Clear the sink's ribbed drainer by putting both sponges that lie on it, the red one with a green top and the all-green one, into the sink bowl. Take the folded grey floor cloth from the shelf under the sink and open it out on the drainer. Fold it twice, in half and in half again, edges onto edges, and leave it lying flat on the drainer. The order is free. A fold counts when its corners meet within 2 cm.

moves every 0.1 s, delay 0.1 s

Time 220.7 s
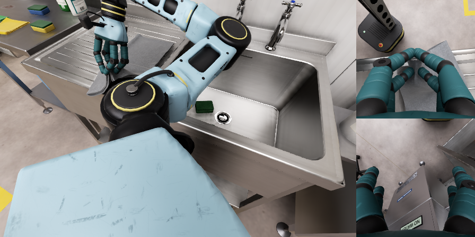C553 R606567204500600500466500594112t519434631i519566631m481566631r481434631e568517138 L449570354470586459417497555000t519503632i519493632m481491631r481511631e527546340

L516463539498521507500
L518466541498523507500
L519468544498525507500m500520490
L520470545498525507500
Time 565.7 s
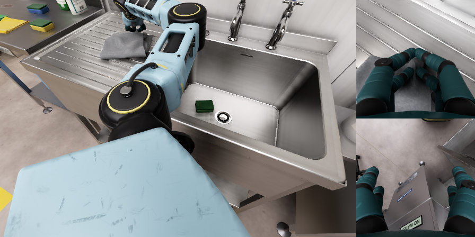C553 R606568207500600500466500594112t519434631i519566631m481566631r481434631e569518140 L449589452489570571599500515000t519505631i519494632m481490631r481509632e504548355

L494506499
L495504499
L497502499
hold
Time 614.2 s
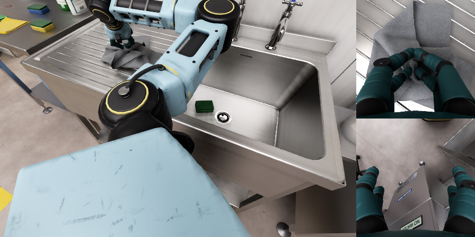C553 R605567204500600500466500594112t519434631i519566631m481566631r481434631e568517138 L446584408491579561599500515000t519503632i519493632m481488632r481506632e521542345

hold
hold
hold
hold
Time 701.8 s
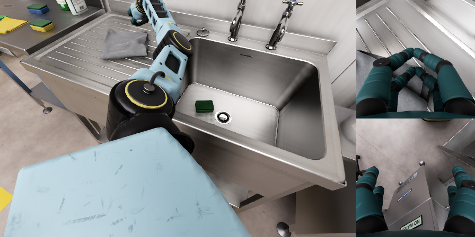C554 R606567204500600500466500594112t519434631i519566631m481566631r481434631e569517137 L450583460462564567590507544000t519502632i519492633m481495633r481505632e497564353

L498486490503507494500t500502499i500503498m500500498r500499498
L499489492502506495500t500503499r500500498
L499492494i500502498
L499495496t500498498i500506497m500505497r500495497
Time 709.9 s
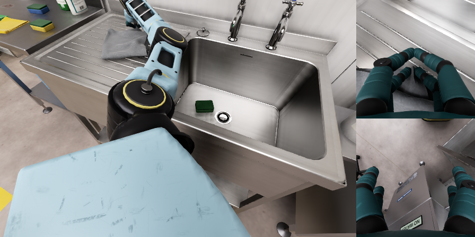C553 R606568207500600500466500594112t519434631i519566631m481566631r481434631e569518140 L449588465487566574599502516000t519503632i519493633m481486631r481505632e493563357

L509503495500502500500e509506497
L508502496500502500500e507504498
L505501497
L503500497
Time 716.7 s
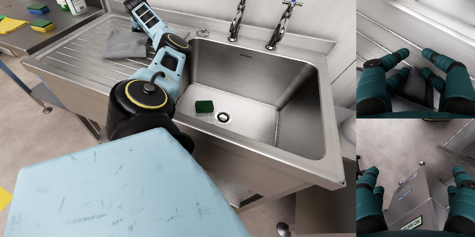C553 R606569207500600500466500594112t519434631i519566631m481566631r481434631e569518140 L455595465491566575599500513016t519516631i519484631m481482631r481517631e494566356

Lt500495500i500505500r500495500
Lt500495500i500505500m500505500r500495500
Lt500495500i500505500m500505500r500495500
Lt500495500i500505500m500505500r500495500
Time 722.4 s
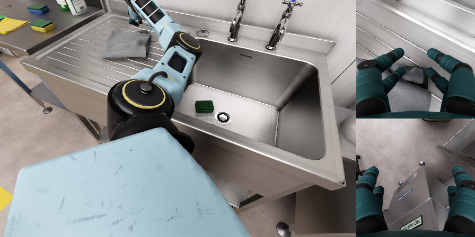C553 R606569207500600500466500594112t519434631i519566631m481566631r481434631e569518140 L457583458491566574599500512041t519529631i519471631m481472631r481528631e502565355

L503490488498500499500
L503490488t500510500i500490500m500490500r500510500
L502490489498500500500t500508500i500492500m500491500r500509500
L502492490498500500500
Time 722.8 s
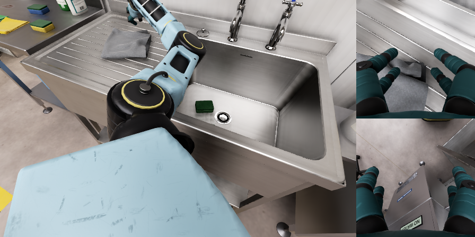C553 R606569207500600500466500594112t519434631i519566631m481566631r481434631e569518140 L458580454491568573599499512061t519539631i519462632m481462631r481538631e505564354

L501493492
hold
hold
hold
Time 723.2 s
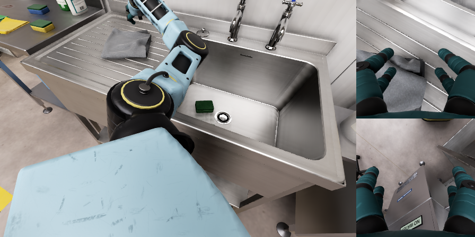C553 R605567204500600500466500594112t519434631i519566631m481566631r481434631e568517137 L459576450492569572599500512069t519543631i519458631m481457631r481543631e506562351

L500499498
hold
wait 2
L500500497499501501500t500497500i500503500m500504500r500496500
L501501495499501502500t500493500i500509500m500510500r500490500
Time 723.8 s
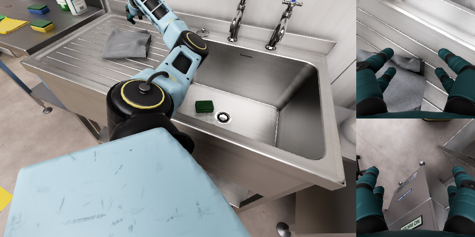C553 R605567204500600500466500594112t519434631i519566631m481566631r481434631e568517137 L459576450492569572599500512068t519543631i519458631m481458631r481543631e506562351

L504503492498503504500t500495500i500504500m500505500r500495500
L506506488498504506500t500495500i500509500m500505500r500495500
L508508485497505508500t500495500i500505500m500505500r500495500
L508509484497506509500t500490500i500510500m500511500r500489500
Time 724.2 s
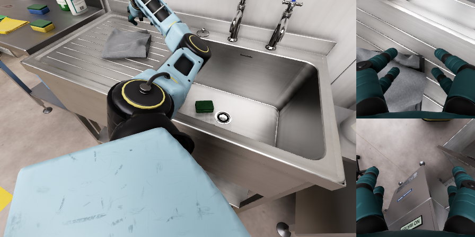C553 R606569207500600500466500594112t519434631i519566631m481566631r481434631e569518140 L460580449490570571599506509053t519535631i519466632m481465631r481535631e509566352

L509509483497506510500t500498500i500503499m500503500r500497500
L509510483497506510500t500494499i500510498m500509499r500491499
L507510485497506509500t500495500i500506500m500505500r500495500
L506511487497505507500t500490500m500505500r500495500
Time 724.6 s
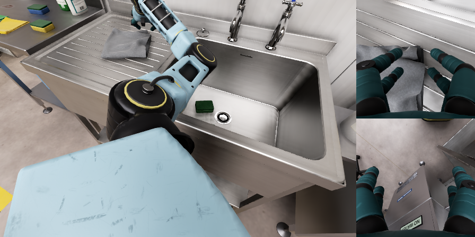C553 R605567204500600500466500594112t519434631i519566631m481566631r481434631e568517137 L464581442487571569599516501037t519528631i519475631m481474631r481527631e513570347

L504512491t500496500i500504500m500505500r500496500
L502512494t500495500m500505500r500495500
L501512497499501501500t500497499i500507498m500507498r500493498
L500511498t500498500i500502500m500502500r500497500
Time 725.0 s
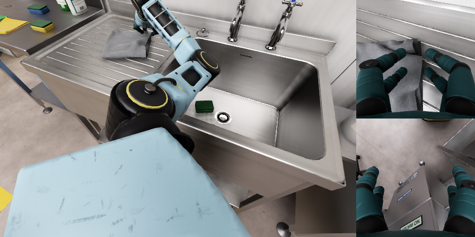C553 R605567204500600500466500594112t519434631i519566631m481566631r481434631e568517137 L465585440487572568598520498026t519521631i519479630m481479631r481521631e515572345

L499511499t500496499i500507498m500507498r500494498
L500510499t500501501i500498501m500499501r500502501
L500508499t500501501i500498501r500502501
L500506498
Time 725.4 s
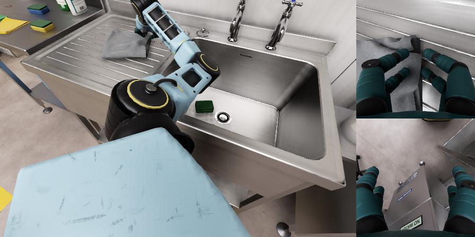C553 R605567204500600500466500594112t519434631i519566631m481566631r481434631e568517137 L465589440487572568598520497023t519520631i519481630m481481631r481520630e515574344

hold
L499501499
hold
hold
hold
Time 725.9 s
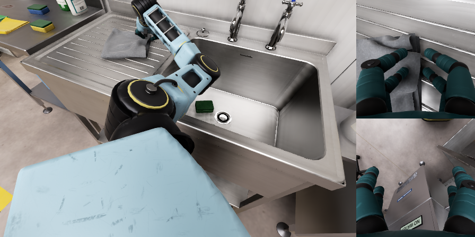C553 R605567204500600500466500594112t519434631i519566631m481566631r481434631e568517137 L465590440487572568598520497025t519521631i519480631m481480631r481521631e515574344

hold
L500500498500500504500
L501500498501500508500
L502501498501500511500
L502500499501500512500
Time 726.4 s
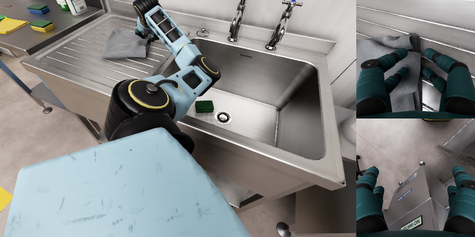C553 R605567204500600500466500594112t519434631i519566631m481566631r481434631e568517137 L465590440482571568596527498025t519521631i519480631m481480631r481521631e516576343

L502500499501500509500
hold
hold
L499500499500500501500
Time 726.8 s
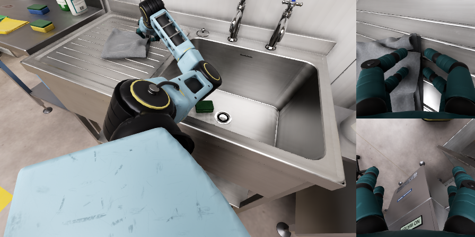C553 R605567204500600500466500594112t519434631i519566631m481566631r481434631e568517137 L465590440477569569594534498025t519521631i519480631m481480631r481521631e516578341

hold
hold
L496498499
L493496499t500494500i500505500m500505500r500495500
L493496499
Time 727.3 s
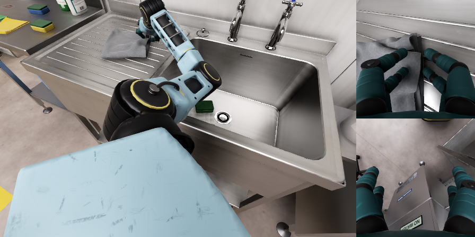C553 R605567204500600500466500594112t519434631i519566631m481566631r481434631e568517137 L465590440476569569594535498023t519520631i519480631m481481631r481520631e516578341

Lt500494500i500505500m500505500r500495500
Lt500494500i500505500m500505500r500495500
Lt500494500i500505500m500505500r500495500
Lt500494500i500505500m500505500r500495500
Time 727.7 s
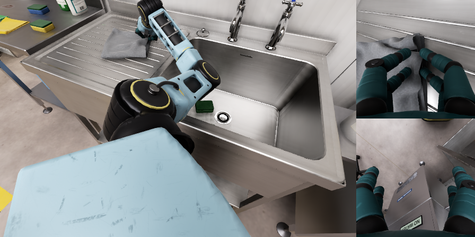C553 R605567204500600500466500594112t519434631i519566631m481566631r481434631e568517137 L464590440476569569594535498008t519511631i519487631m481487631r481514631e515578342

Lt500494500i500505500m500505500r500495500
Lt500494500i500505500m500506500r500495500
Lt500494500i500505500m500506500r500494500
L499497498500500499500t500494499i500505500m500507499r500493499
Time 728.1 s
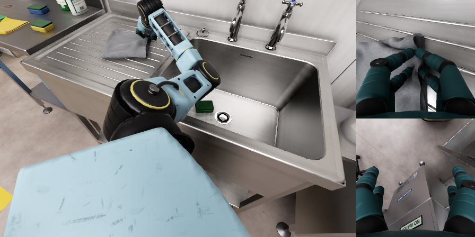C553 R605567204500600500466500594112t519434631i519566631m481566631r481434631e568517137 L464590440476569569594535498000t519505632i519491632m481491632r481510632e515578342

L499495498500500498500t500495499i500506500m500507499r500493499
L498490498500500496500i500507499m500508499r500492499
L497487499500500495500i500509499m500503499r500496499
L497483499500500494500t500493497i500510496m500510496r500489496
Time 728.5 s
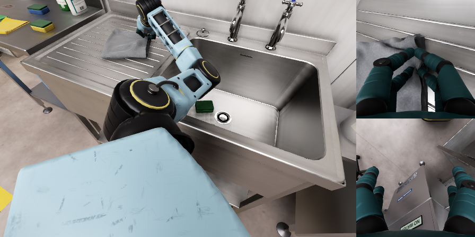C553 R605567204500600500466500594112t519434631i519566631m481566631r481434631e568517137 L463588440479569569595532498000t519504633i519492633m481491634r481510634e515576343

L497482499500500493500t500488494i500517491m500517491r500482491
L497481498500500493500t500483491i500523487m500524487r500476487
L497482498500500493500i500523486m500525486r500475486
L497485498500500494500
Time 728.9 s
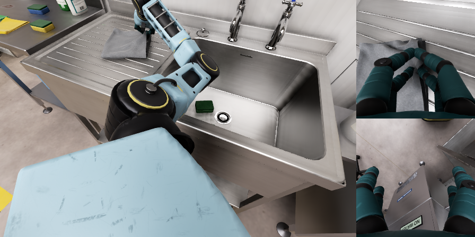C553 R605567204500600500466500594112t519434631i519566631m481566631r481434631e568517137 L463582440484571569597525498000t519503632i519493633m481492633r481509633e514572345

L498488498m500524487
Li500523487
L499496499500500499500
hold
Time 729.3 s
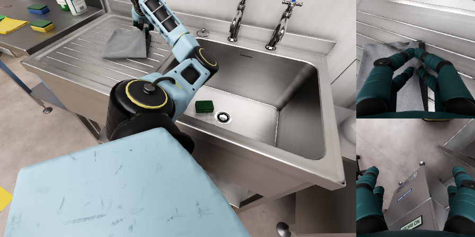C553 R605567204500600500466500594112t519434631i519566631m481566631r481434631e568517137 L463580439486572568598521498000t519503632i519493632m481492633r481509633e513570346

hold
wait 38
L498497498500500499500
L496495496500501498500
L493492494500502497500
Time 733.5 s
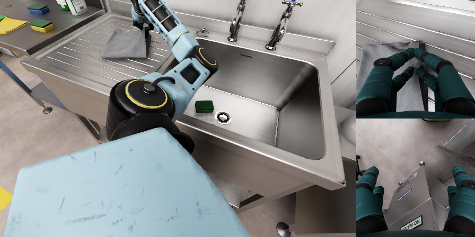C553 R605567204500600500466500594112t519434631i519566631m481566631r481434631e568517137 L462580439486572568598521498000t519503632i519493632m481492633r481509633e513570347

L490489492500504495500
L488488490500506494500
L486487488499507493500
L485489486498507493500
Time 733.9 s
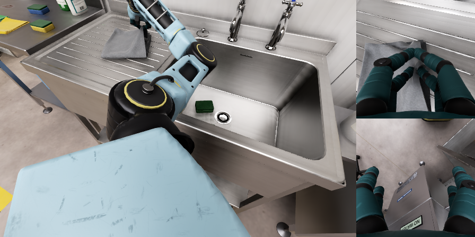C553 R605567204500600500466500594112t519434631i519566631m481566631r481434631e568517137 L460577437493572569599516493000t519503632i519493632m481492633r481509633e511567349

L485490487498507493500
L487493489498506494500
L490495491499505495500
L494497494
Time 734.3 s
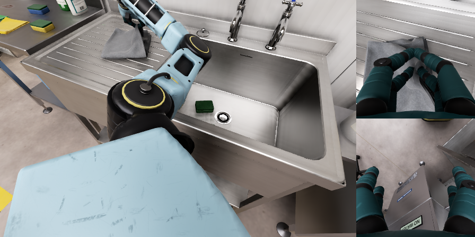C553 R606569207500600500466500594112t519434631i519566631m481566631r481434631e569518140 L455576436503574567599509486000t519503632i519493632m481492633r481509633e506565354

hold
hold
hold
hold
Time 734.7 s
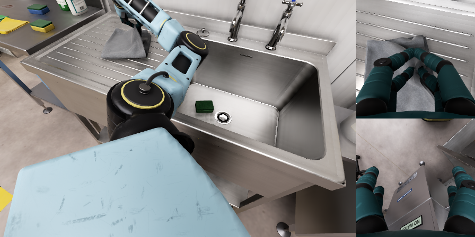C553 R606569207500600500466500594112t519434631i519566631m481566631r481434631e569518140 L454575435505574567599507485000t519503632i519493632m481492633r481509633e506564354

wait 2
L499500497
L498501496
L497504493499501499500
L496507490499502499500
L495509487
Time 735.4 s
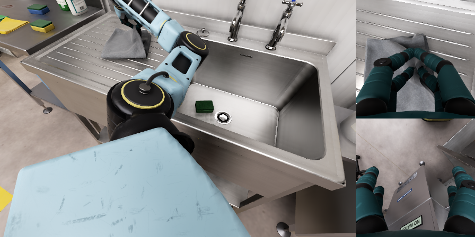C553 R606569207500600500466500594112t519434631i519566631m481566631r481434631e569518140 L454577434506574567598506484000t519503632i519493632m481492633r481509633e506565354

L495511486500503499500
L495511486
L495512486500503499500
L495512487499502498500
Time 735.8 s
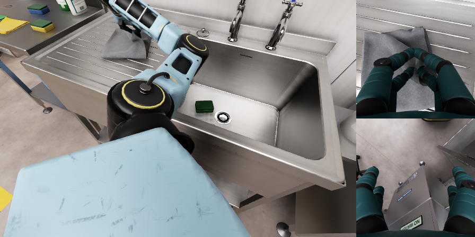C553 R606569207500600500466500594112t519434631i519566631m481566631r481434631e569518140 L452580430509574567598505481000t519503632i519493632m481492633r481509633e507566353

L495513487499502498500
L495513488499502499500
L495512488500502499500
L496510490
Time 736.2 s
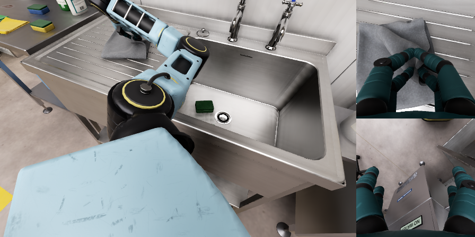C553 R606569207500600500466500594112t519434631i519566631m481566631r481434631e569518140 L451585426511574566598504479000t519503632i519493632m481492633r481509633e507567353

L497507493
hold
L499501497499501500500
hold
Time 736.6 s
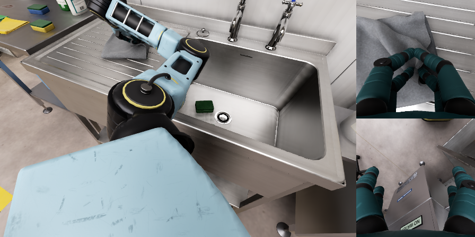C553 R606569207500600500466500594112t519434631i519566631m481566631r481434631e569518140 L450587425512574566598503478000t519503632i519493632m481492633r481509633e507568353

hold
hold
L500499499
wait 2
Lt500489494i500518490m500519490r500480490
Lt500502498i500504496m500504496r500495495
Lt500515499i500490498m500490498r500508498
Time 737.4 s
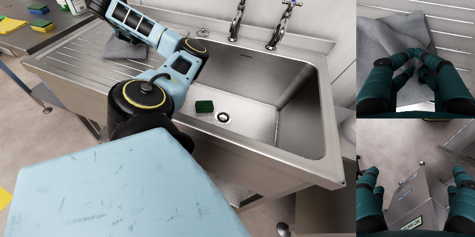C553 R606569207500600500466500594112t519434631i519566631m481566631r481434631e569518140 L450587424513575565597503477000t519504632i519493632m481492632r481510633e507568353

Lt500517499i500486499m500487499r500512498
Lt500513500m500486499r500513499
Lm500493500r500507500
hold
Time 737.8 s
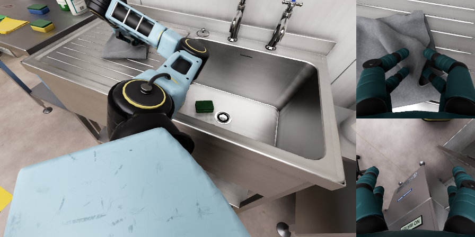C553 R606569207500600500466500594112t519434631i519566631m481566631r481434631e569518140 L450587424513575565597503477024t519520631i519480631m481479631r481521631e507568353

Lt500501500
L499498499i500499500
L500496499
L500491500
L501486500501500500500
